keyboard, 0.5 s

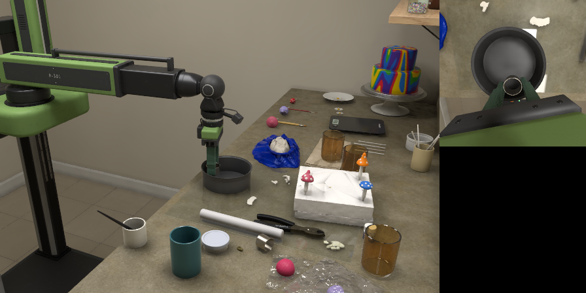R -21 586 1184, 0 100 0, -17 0 -99, 42. Camera 638, 0 40 92, 100 0 0

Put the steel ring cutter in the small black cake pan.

> f18 x6
